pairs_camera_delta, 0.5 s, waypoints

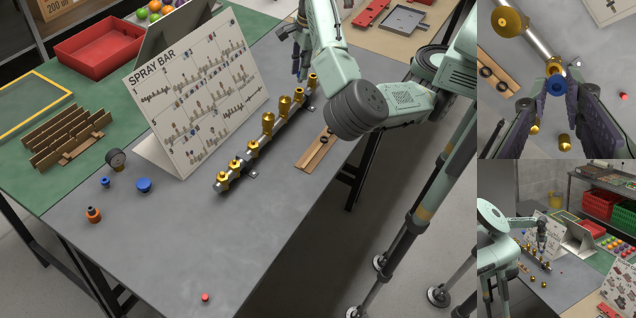R 177 -248 1127, -1 66 75, -26 -72 64, 21. Base. Camera 830, 0 -67 -75

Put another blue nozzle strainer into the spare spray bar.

position x=+0 y=+9 z=+6 rotation rx=-0.3 ry=-0.1 rz=-0.2 grip=-5 | base forward=+0 left=+0 turn_left=+0.0
